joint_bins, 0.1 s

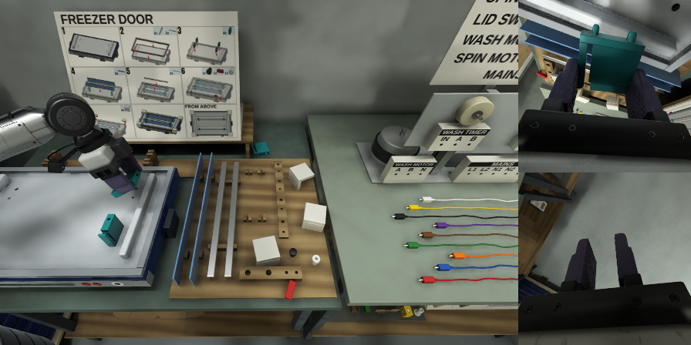R joints 124 78 -76 141 111 -104 66, 303 -321 383, 39 0 -92, -1 -100 0, 25. L joints 90 112 -87 118 107 -83 147, 279 536 184, 13 -29 -95, 64 76 -15, 55. Torso joints 304. Base. Head 44 48. Camera 217 54 624, 48 46 -74, 69 -72 0

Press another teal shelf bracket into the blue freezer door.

128 128 128 128 128 128 128 69 135 133 120 125 135 137 116 124 128 128 128 128 128 128
